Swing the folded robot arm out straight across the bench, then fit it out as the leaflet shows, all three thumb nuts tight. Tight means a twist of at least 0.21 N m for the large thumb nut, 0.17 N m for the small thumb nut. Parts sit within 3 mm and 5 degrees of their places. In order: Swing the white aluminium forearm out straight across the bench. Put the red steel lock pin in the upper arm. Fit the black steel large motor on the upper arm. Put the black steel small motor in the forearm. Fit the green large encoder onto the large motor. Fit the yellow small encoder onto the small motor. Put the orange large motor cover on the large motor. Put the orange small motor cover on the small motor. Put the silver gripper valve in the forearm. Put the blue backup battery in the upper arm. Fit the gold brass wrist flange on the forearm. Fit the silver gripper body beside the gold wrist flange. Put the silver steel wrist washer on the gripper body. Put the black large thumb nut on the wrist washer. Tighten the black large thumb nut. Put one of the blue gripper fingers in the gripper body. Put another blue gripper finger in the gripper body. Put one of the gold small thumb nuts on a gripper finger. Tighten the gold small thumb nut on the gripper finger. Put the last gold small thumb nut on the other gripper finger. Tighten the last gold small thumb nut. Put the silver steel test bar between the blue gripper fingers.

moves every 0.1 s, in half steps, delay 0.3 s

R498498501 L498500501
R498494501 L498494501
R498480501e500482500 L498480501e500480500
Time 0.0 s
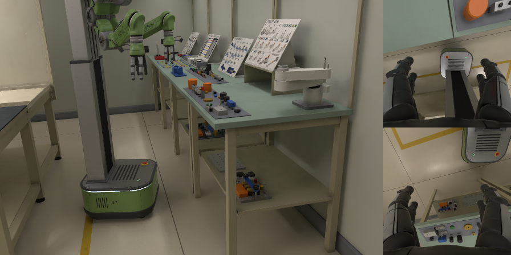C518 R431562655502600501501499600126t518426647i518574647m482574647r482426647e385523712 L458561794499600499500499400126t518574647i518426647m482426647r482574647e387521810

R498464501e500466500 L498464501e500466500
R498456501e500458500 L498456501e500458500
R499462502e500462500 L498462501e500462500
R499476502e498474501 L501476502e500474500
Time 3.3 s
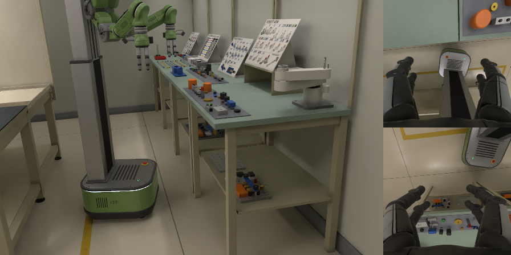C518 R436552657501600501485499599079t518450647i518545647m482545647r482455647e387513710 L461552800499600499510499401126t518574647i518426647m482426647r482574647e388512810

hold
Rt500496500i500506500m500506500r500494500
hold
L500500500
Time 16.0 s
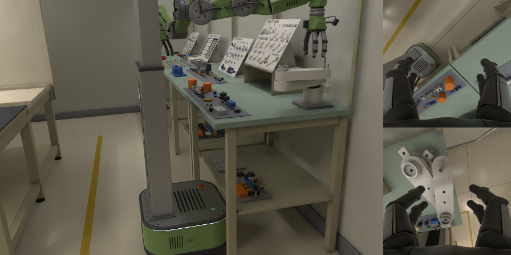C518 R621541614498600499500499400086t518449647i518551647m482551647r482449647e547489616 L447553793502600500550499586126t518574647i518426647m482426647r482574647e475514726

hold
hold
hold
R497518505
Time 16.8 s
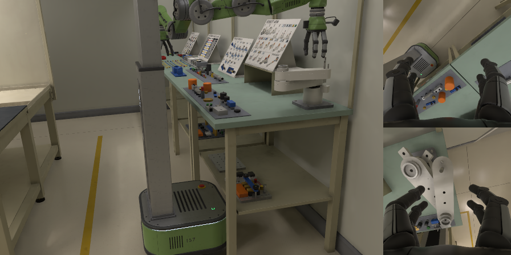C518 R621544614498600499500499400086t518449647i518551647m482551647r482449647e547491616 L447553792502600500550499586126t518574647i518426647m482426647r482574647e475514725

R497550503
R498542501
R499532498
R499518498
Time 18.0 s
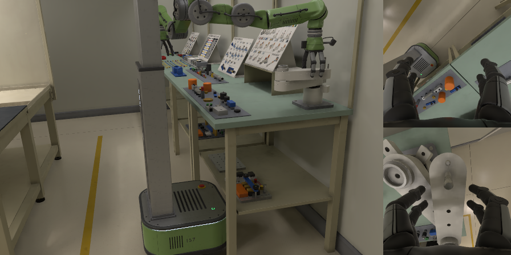C518 R621562617499600499501499400077t518455647i518548647m482548647r482452647e546499617 L448553792502600500550499586126t518574647i518426647m482426647r482574647e475514725

Rt500506500i500489500m500489500r500511500
Rt500505500i500499500m500500499r500505500
Rt500505499r500501499
Ri500495499m500495499r500505499
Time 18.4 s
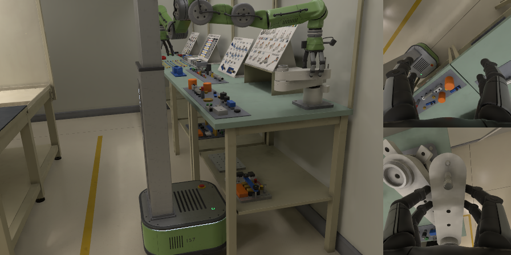C518 R622562616499600499501499400057t518463647i518536647m482537647r482465647e546499616 L448553792502600500551499586126t518574647i518426647m482426647r482574647e475514725

Rt500513497i500478495m500478496r500521495
Rt500523493i500462488m500462489r500535488
Rt500529490i500456482m500455483r500542482
Rt500528490i500457483
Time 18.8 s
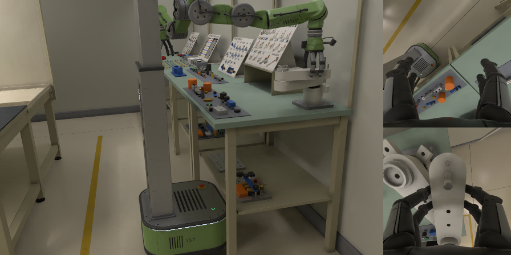C518 R622562616498600499501499400052t518468646i518536647m482537647r482467647e546499617 L448553792502600500550499586126t518574647i518426647m482426647r482574647e475514725

Rt500527490m500458484r500541483
Rt500526491i500459484m500459485r500540484
Rr500539484
Ri500460485m500460485r500539485
R493496504500506500500
R484496509500516500500
R469496517500532500500
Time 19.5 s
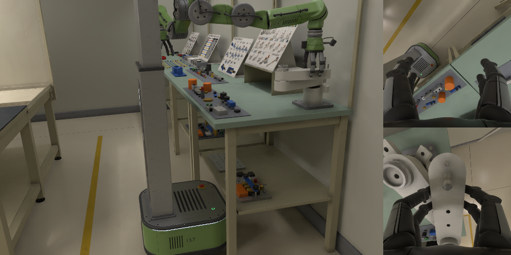C518 R622562616498600499501499400050t518469646i518535647m482536646r482468646e546499617 L448553792502600500550499586126t518574647i518426647m482426647r482574647e475514725

R453496526502548499500t500525492r500537486
R446496536502560499500
R446498544501566502500
R450498552501568502500
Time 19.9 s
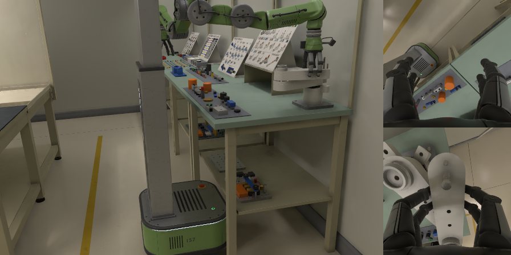C518 R619562618499600499487499401050t518469646i518535647m482537646r482469646e541502617 L448553792501600500551499586126t518574647i518426647m482426647r482574647e475514725

R456498558502568501500
R464498562502568501500
R469498565501568502500
R477496565501564502500
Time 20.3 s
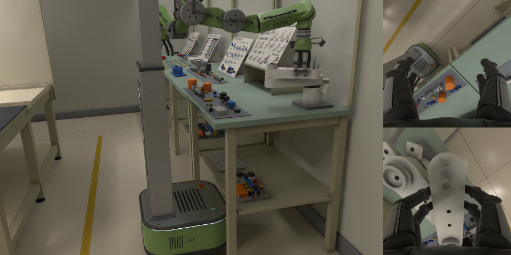C518 R610562627499600499447499415050t518469646i518535647m482537646r482469646e534506620 L448553792501600500551499586126t518574647i518426647m482426647r482574647e475514725

R483496563502560501500
R489496557502554499500
R493496548502544499500
R487496533502536499500
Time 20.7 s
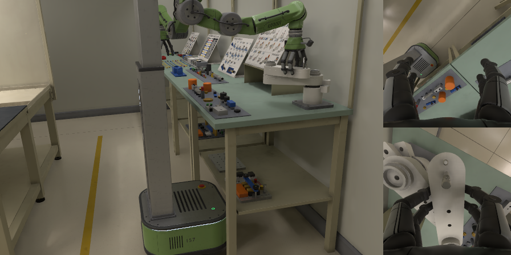C518 R606562638499600500415499447050t518469646i518535647m482537646r482469646e532508623 L448553792501600500551499586126t518574647i518426647m482426647r482574647e475514725

R471496516502536501500
R452496505501544502500i500462486m500460486r500537486
R434496502500554500500
R423496507502562499500
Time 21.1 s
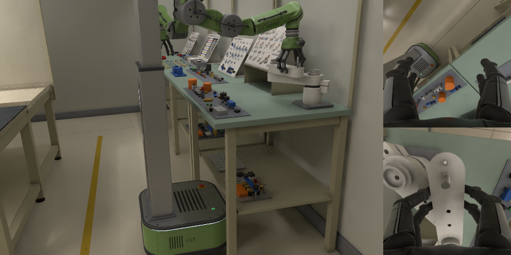C518 R605562646499600501404500472050t518468646i518534647m482536646r482468647e531510625 L448553792501600500550499586126t518574647i518426647m482426647r482574647e475514725

R419498515502566501500
R421498522501566502500r500539484
R426498532501566502500
R429498541501566502500t500528491i500463486r500541484
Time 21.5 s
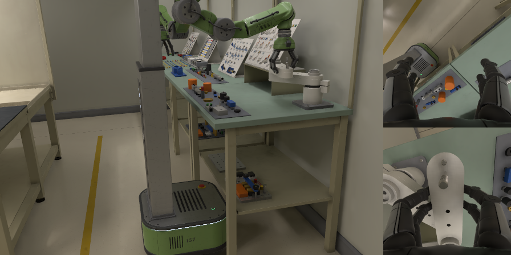C518 R594562645501600501401501510050t518467646i518533646m482535646r482467647e519514622 L448553792501600500550499586126t518574647i518426647m482426647r482574647e475514726

R433496548503566503500t500529490m500460485r500542483
R439496555503566503500i500462486
R445496561502564501500e484506501
R453496568501564502500
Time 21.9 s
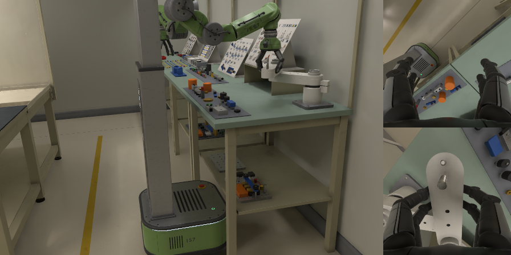C518 R580562650501600501416501554050t518467646i518533646m482534646r482467647e510518621 L448553792501600500551499586126t518574647i518426647m482426647r482574647e475514725

R460496572502564501500
R468496576502564501500
R477496579502564501500
R486496581502564501500e523504531
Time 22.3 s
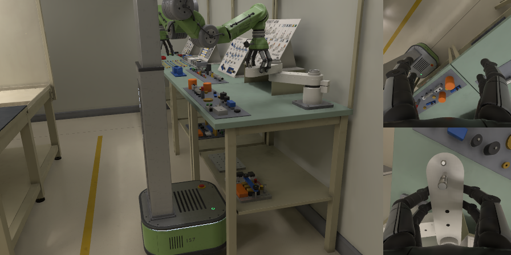C518 R570562661501600500449500586050t518467646i518532646m482534646r482466647e507520621 L447553792502600500551499586126t518574647i518426647m482426647r482574647e475514725

R496496580502564499500e527500536
R504496580502562499500
R512496578502562499500
R522496577502562499500
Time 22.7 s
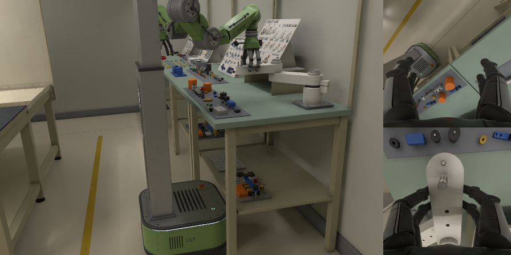C518 R566562675501600500493500600050t518466646i518532646m482533646r482466647e511521627 L447553792502600500550499586126t518574647i518426647m482426647r482574647e475514725

R529496573504562499500
R533496565504556499500
R532496555502548499500
R529496542502538499500
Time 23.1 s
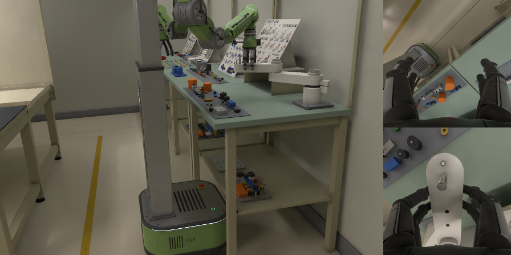C518 R569562689501600499538501592050t518466646i518532646m482533646r482466647e519522637 L447553792502600500550499586126t518574647i518426647m482426647r482574647e475514725

R523496529502526499500
R514496519501516498500
hold
R505496509t501532490i500462484m500461484r500544482
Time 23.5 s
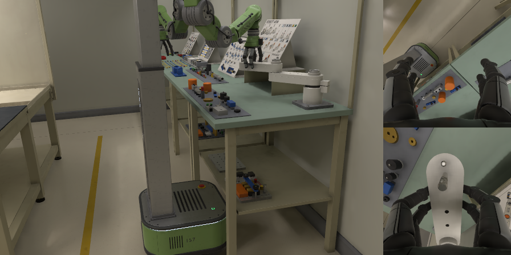C518 R575562698501600499566501575050t518466646i518532646m482533646r482466647e525521644 L447553792502600500551499586126t518574647i518426647m482426647r482574647e475514725

hold
hold
Rt500517496i500479494m500479494r500524494
Rt499500500i500500501m500500501r500501500
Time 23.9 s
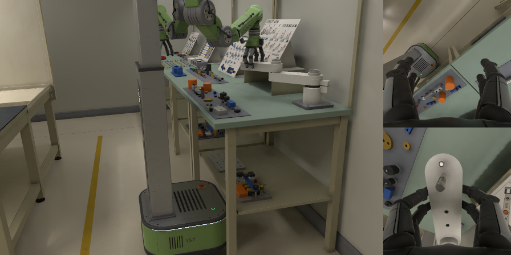C518 R576562698501600498569500572050t518465646i518530646m482532646r482465647e526521645 L447553792502600500550499586126t518574647i518426647m482426647r482574647e475514725

Rt500499500i500501500m500501500r500500501
R504496507502502499500t500499500i500502500m500502500r500500501
Ri500503500m500503500r500501500
Rt500501500i500504500m500504500r500502499
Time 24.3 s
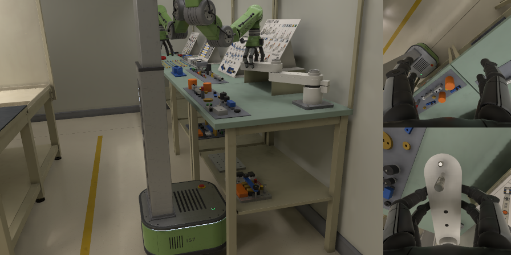C518 R576562699502600499569500572054t517461647i518530647m482532647r482460647e526521645 L447553792502600500550499586126t518574647i518426647m482426647r482574647e475514725

R501498502t501496500i500512500m500510500r500497499
Rr500497499
Rt501496500
Rr500499499
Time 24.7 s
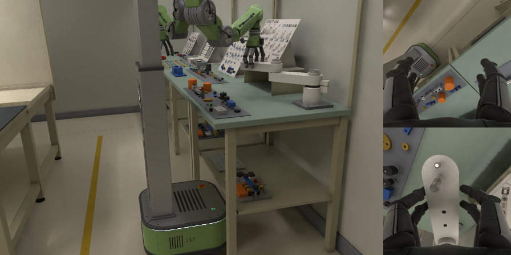C518 R576562700501600499569500572062t518457647i518535647m482537646r482457647e526521645 L447553792502600500550499586126t518574647i518426647m482426647r482574647e475514726

Rt500499500
Rt500502500r500501500
R499488496t500504500i500495500m500496500r500506500
R499470496t500508500i500489500m500489500r500512500
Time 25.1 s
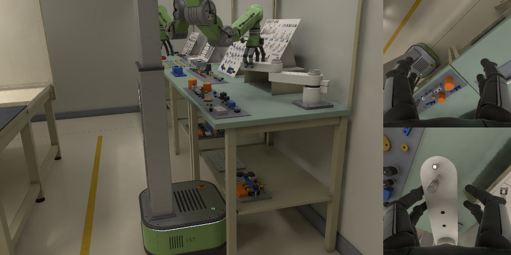C518 R577561700502600499570500572074t519453647i518543646m482543646r482454646e526521645 L448553793502600500550499586126t518574647i518426647m482426647r482574647e475514725

R498452499t500511499i500484498m500484498r500516499
R494436500t500507499i500491499m500490499r500511499
R484430501t500508499i500494499m500494499r500510499
R470436496t500499501i500508502m500508502r500496501
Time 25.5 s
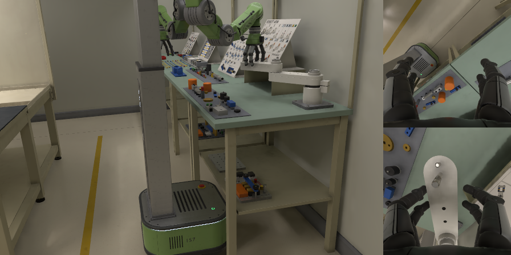C518 R576556700502600499570499572061t519458647i518534646m482535646r482458647e526518646 L447553792502600500550499586126t518574647i518426647m482426647r482574647e475514725

R456444492500496500500t500493500i500514501m500514501r500489501
R447452490500494500500t500492500
R442464487500492500500t500494500i500508500
R437476485499492502500m500504500
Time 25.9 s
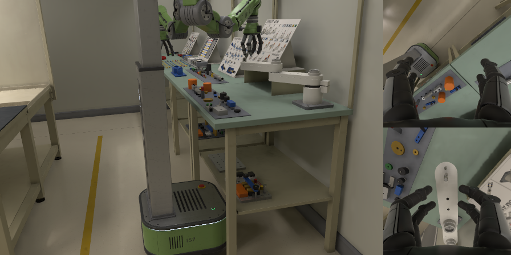C518 R571543700502600500569499572058t519462647i518536647m482536647r482463646e523508644 L448553793501600500550499586126t518574647i518426647m482426647r482574647e475514725

R437498483499490502500e460472463 Le500502500
R443520481499488502500
R449540481500488500500
R457552481500488500500
